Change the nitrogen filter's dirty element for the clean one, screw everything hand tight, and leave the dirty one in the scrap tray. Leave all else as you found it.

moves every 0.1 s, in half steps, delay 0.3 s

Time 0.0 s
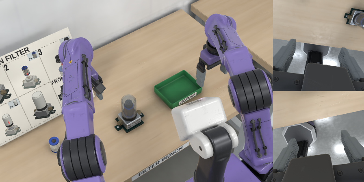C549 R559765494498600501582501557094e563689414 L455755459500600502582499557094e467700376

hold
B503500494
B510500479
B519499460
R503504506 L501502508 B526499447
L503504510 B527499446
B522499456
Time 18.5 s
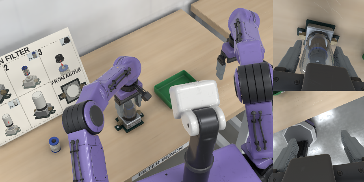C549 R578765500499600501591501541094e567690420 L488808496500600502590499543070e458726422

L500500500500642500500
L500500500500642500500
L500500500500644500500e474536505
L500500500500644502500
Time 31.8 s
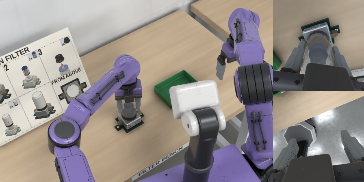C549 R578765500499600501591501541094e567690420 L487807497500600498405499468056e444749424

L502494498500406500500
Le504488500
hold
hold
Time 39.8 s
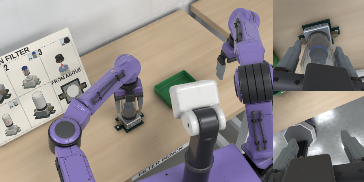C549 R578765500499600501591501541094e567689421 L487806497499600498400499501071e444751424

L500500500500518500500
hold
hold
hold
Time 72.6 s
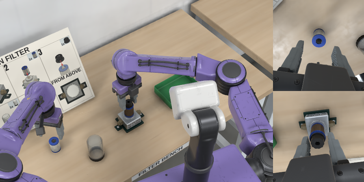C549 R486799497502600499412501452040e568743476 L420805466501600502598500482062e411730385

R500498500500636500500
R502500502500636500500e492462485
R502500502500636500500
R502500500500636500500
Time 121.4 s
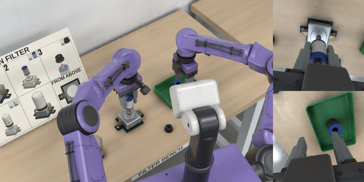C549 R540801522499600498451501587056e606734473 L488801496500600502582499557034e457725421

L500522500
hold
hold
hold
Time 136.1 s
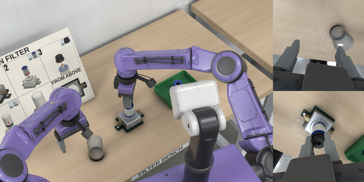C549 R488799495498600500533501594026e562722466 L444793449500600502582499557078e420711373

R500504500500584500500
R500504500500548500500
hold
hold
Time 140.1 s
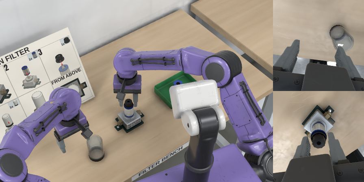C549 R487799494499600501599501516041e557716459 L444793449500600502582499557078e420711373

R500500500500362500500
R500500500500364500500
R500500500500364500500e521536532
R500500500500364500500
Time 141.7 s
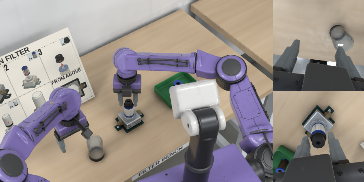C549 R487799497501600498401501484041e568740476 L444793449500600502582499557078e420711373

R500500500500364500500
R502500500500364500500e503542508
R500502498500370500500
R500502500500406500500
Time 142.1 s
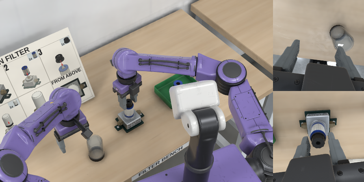C549 R486799497502600500442501419041e569746477 L444793449500600502582499557078e420711373

R500502500
hold
hold
hold
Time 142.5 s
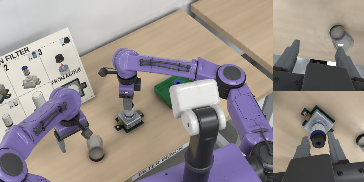C549 R486799496502600501498501400041e569751478 L444793449500600502582499557078e420711373

R502498500500500500495
R502496502
hold
hold
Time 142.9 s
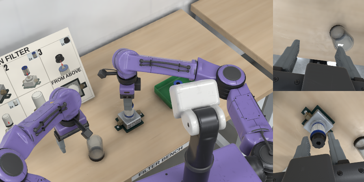C549 R486799496502600501499501400036e569751478 L444793449500600502582499557078e420711373

hold
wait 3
R500500500500500500465
hold
hold
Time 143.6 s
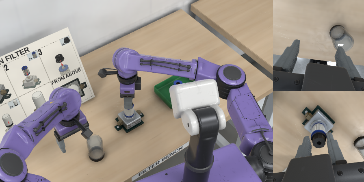C549 R486798496502600501499501400036e569751478 L444793449500600502582499557078e420711373

hold
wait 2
R500500500500544500500
R500500500500588500500e502478498
R500500500500624500500
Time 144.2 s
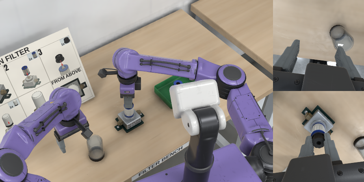C549 R486798496502600501499501400026e569751478 L444793449500600502582499557078e420711373

R500500500500634500500
R500500500500636500500e499462492
R498500500500636500500
R500500500500636500500
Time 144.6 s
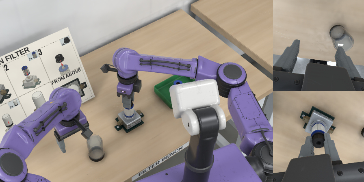C549 R486798497502600500454501411026e569746477 L444793449500600502582499557078e420711373

R500500500500636500500e497462488
R500500500500638500500
R500500500500638500500e495466488
R500502500500636500500
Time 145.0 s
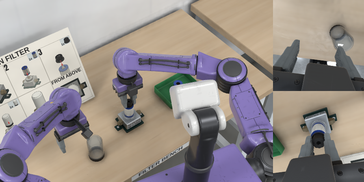C549 R487798497501600499405501470026e568740476 L444793449500600502582499557078e420711373

R500502500500636500500
R500502500500636500500e488462481
R500502500500638500500
R500502500500636500500
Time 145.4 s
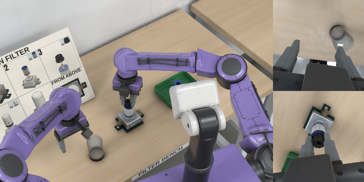C549 R488798497500600498411501546026e567733473 L444793449500600502582499557078e420711373

R500502500500636500500e484464478
R500502500500636500500
R500502500500638500500
R500502500500638500500e477466472
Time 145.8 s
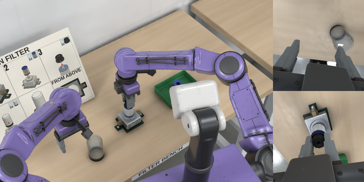C549 R488798496499600499470501595026e565727469 L444793449500600502582499557078e420711373

R500502500500638500500
R500502500500636500500
R500502500500636500500e473472469
R500502498500636500500
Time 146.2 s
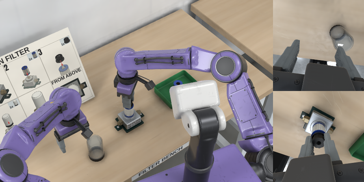C549 R488799495498600500546501589026e562721465 L444793449500600502582499557078e420711373

R500504498500636500500
R498504498500636500500
R498504498500636500500e468482465
R498504498500636500500
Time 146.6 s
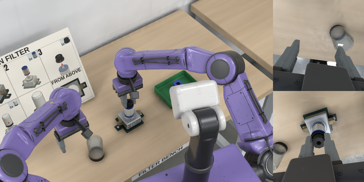C549 R487799495499600502595501530026e557716459 L444793449500600502582499557078e420711373

R498504498500636500500
R498504498500636500500
R498504498500638500500
R498504498500638500500e468494465
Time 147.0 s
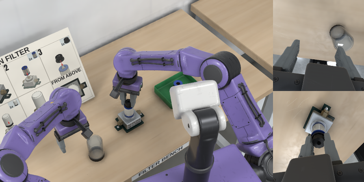C549 R486799495500600502589501454026e552713453 L444793449500600502582499557078e420711373

R498504498500630500500
R498504498500592500500
R496504498500550500500
hold
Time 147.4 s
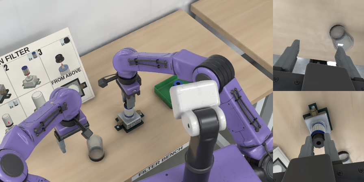C549 R486799496501600501530501404026e546712447 L444793449500600502582499557078e420711373

hold
hold
hold
R498504500500498500515
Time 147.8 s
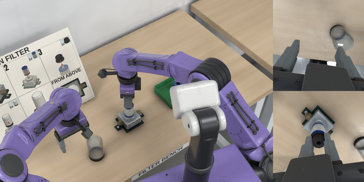C549 R486799496502600501498501400026e545711445 L444793449500600502582499557078e420711373

R498502500
hold
hold
R500498498
hold
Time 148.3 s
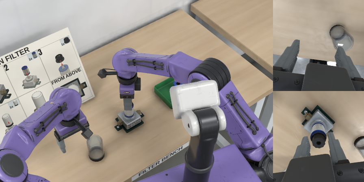C549 R485799496502600501498501400041e545712445 L444793449500600502582499557078e420711373

hold
hold
R500500500500476500500
R502500500500434500500
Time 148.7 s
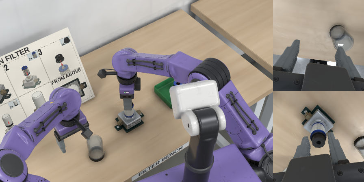C549 R485799496502600501499501400041e545712445 L444793449500600502582499557078e420711373

R502500500500396500500
R502500500500372500500
R502500500500366500500e536508541
R500500500498364500500
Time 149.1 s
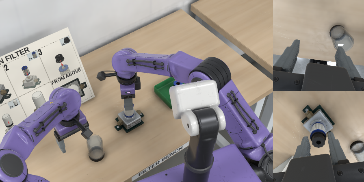C549 R485799496502600501527501404041e546712447 L444793449500600502582499557078e420711373

R500500500498364500500
R500498502500364500500
R500498500500364500500
R500498500500364500500e532522541
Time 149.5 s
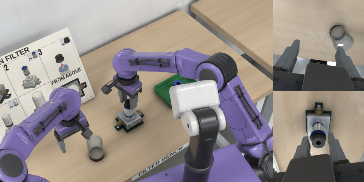C549 R486799495500600502587500450041e552713453 L444793449500600502582499557078e420711373

R500500500500364500500
R500500502500364500500
R502500502500364500500
R500500500500364500500e528534535
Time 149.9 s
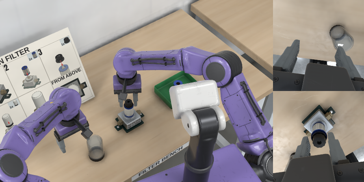C549 R487799495499600501597501526041e557716460 L444793449500600502582499557078e420711373

R500500500500364500500
R500500500500362500500
R500498500500364500500
R500498500500364500500e519538528
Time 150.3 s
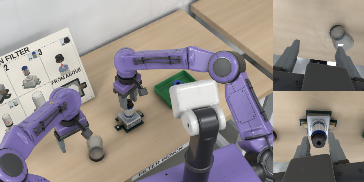C549 R488799495498600500550501587041e562722465 L444793449500600502582499557078e420711373

R500500500500364500500
R502500500500364500500
R502500502500364500500e514542523
R500500500500364500500
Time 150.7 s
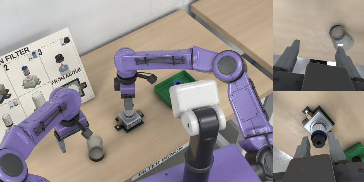C549 R488798496499600499474501597041e565728470 L444793449500600502582499557078e420711373

R500500500500362500500
R500500500500362500500e508542517
R500500500500364500500
R500500500500364500500
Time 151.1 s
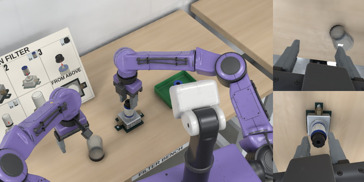C549 R488799497500600498413501550041e567734473 L444793449500600502582499557078e420711373

R500500500500364500500e505542514
R500500500500364500500
R500500500500364502500
R500502500500364502500e505542508
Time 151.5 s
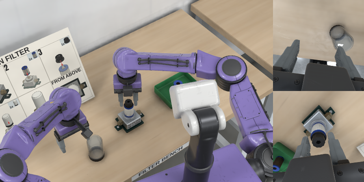C549 R487798498501600498404501474041e568741476 L444793449500600502582499557078e420711373

R502500500500364502500
R502500500500362500500
R500498500500386500500e498534504
R500500500500428500500
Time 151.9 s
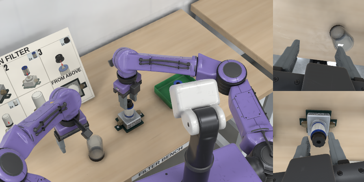C549 R486799497501600500450500413041e569748477 L444794449500600502582499557078e420711373

hold
hold
hold
hold
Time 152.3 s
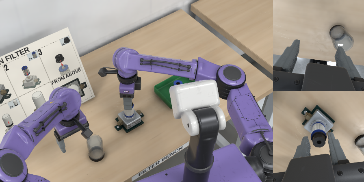C549 R486798497501600500499500400041e569752478 L444793449500600502582499557078e420711373

R500500500500500500460
hold
hold
hold
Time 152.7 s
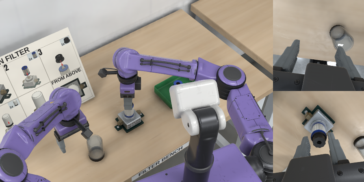C549 R486798496501600500499500400027e569752478 L444793449500600502582499557078e420711373

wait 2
R500500500502544500500
R500500500502588500500
R500502500500624500500e500464496
R500502500500634498500
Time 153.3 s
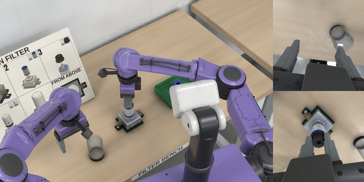C549 R486798496501600500499500400026e569752478 L444793449500600502582499557078e420711373

R500502500500636498500e497466492
R500502500500636498500
R500502500500636500500
R500502500500636500500e495462488
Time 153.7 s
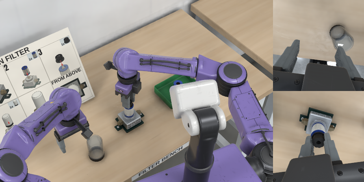C549 R486798497501600499437500422026e569745477 L444793449500600502582499557078e420711373

R500502500500638500500
R500502500500638500500e493466487
R500502500500636500500
R500502500500636500500
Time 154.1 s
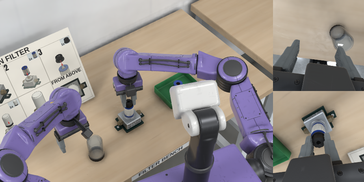C549 R487799497501600499401500489026e568739475 L444793449500600502582499557078e420711373

R500502500500636500500e488462483
R500502500500638500500
R500502500498636500500
R500502500498636500500e484464478
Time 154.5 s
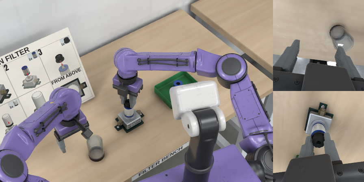C549 R488799497499600499422500562026e567732472 L444793449500600502582499557078e420711373

R500502500500636500500
R500502500500638500500e481466476
R500502500500638500500
R500502500500638500500
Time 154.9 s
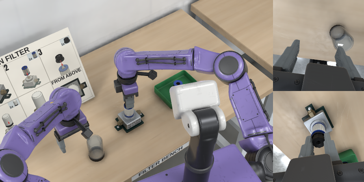C549 R489799496498600499489501599026e564726469 L444793449500600502582499557078e420711373

R500502500500636500500e475470470
R498502500500636500500
R498504500500636500500
R498504500500636500500
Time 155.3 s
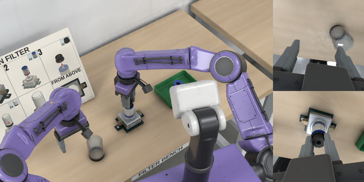C549 R488799495498600501563501578026e561720464 L444793449500600502582499557078e420711373

R498504500500636500500e470478465
R498504500500636500500
R498504500500636500500
R498504500500636500500
